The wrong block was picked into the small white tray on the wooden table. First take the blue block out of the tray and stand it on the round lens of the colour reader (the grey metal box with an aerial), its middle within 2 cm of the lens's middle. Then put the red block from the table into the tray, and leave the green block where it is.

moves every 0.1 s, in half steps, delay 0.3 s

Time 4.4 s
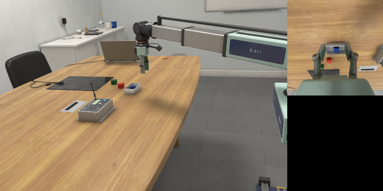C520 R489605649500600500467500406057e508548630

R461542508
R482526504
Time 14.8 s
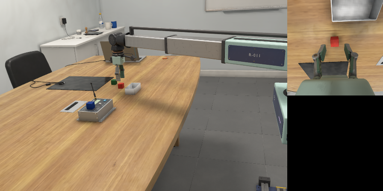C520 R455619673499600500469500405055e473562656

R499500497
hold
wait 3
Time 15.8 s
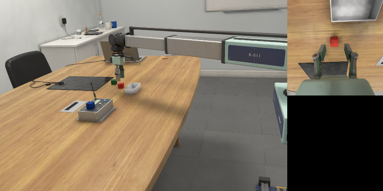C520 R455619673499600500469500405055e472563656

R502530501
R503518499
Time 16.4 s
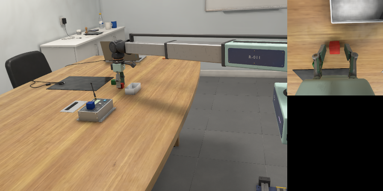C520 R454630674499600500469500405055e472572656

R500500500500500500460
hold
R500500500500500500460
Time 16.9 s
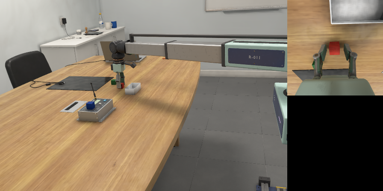C520 R455630673499600500469500405044e472572656

R500500500500500500490
hold
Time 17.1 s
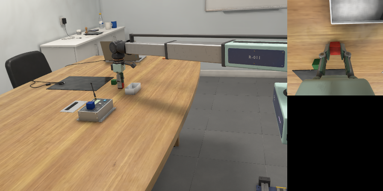C520 R455630673499600500469500405028e472572656

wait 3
R499478502
R500454500
R511424485
R526410466
R548414442500502500500
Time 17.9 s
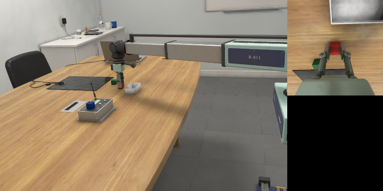C520 R454630673499600500469500405028e472572656

R570434425
R578468418
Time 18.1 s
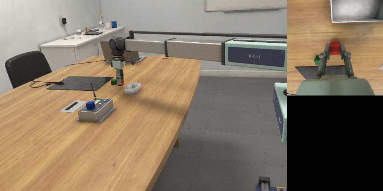C520 R455624673499600500469500405028e473566655

R574496422
R555518444
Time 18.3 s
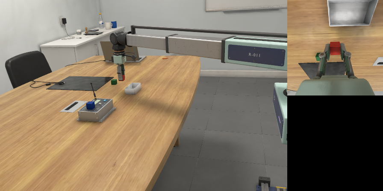C520 R458615669499600500469500405028e476559651

R534528464
R516522484
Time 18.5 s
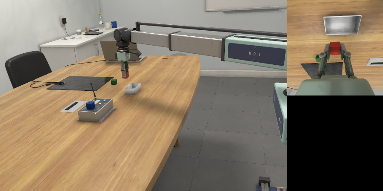C520 R465611662499600500469500405028e483555644

hold
hold
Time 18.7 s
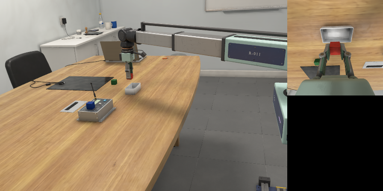C520 R471612655499600500469500405028e489556638

hold
R506514497
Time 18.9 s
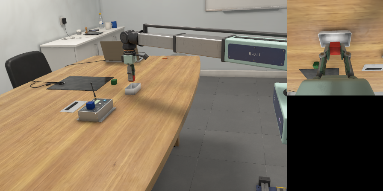C520 R473615654499600500469500405028e491559636

R511530492
R511548492
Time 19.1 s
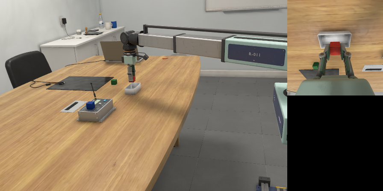C520 R473615653499600500469500405028e491559636

R505554496500502500500
R501554498
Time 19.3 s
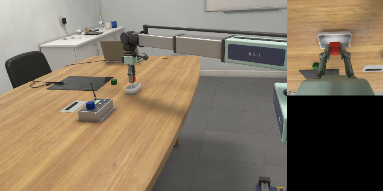C520 R473616653499600500469500405028e491559636

R500546500
R500534500
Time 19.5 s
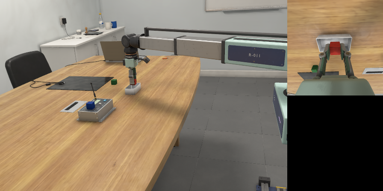C520 R474621652499600500469500405028e492562635

R500526500500500500522
R500516500
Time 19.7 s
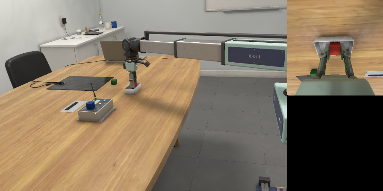C520 R474625652500600500468500405028e492567635

hold
hold
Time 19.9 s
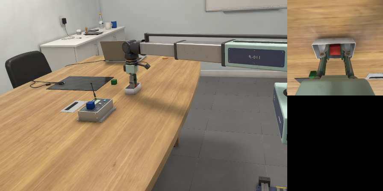C520 R474628652499600500468500405028e492570635

hold
hold
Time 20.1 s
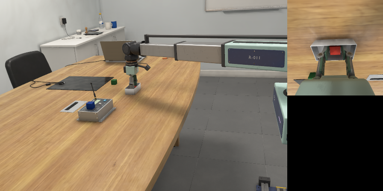C520 R474630652500600500468500405046e492572635

R501478498
R501452498500500500523
R502416501
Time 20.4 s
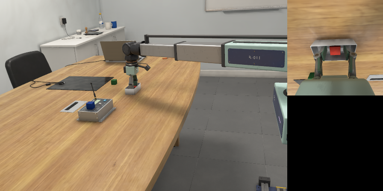C520 R474630652499600500468500405050e492572635

R502396501500500500540
R501388503500500500540
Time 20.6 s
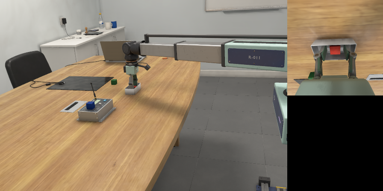C520 R474628652499600500468500405050e492571635

R502394501500500500526
R500416500
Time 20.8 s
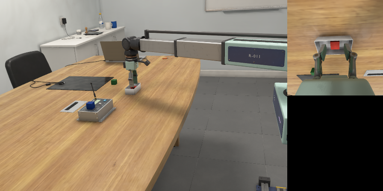C520 R475620652499600500468500405059e492566635

R498440499
R498466499
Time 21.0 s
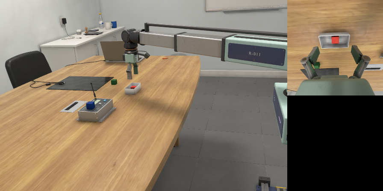C520 R475610652499600500468500405095e492557635

hold
hold
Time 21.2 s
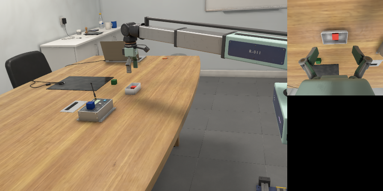C520 R475603652499600500468500405096e493549635

hold
hold
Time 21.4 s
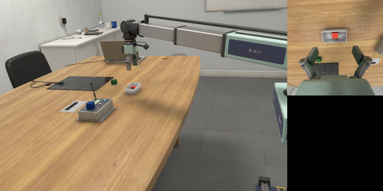C520 R475600652499600500468500405096e492546635

hold
hold
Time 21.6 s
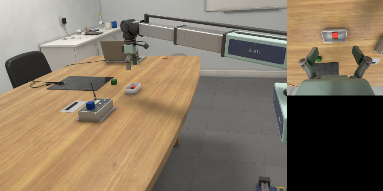C520 R475600652499600500468500405096e492545635

hold
hold
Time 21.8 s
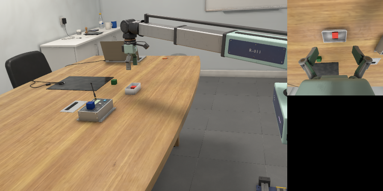C520 R475600652499600500468500405096e492545635

hold
hold
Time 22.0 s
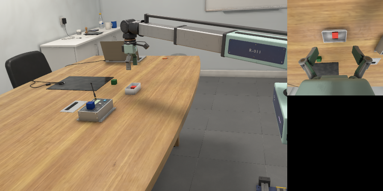C520 R475600652499600500468500405096e492545635

hold
hold
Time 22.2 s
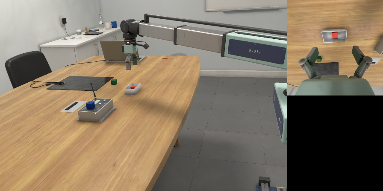C520 R475600652499600500468500405096e492545635

done
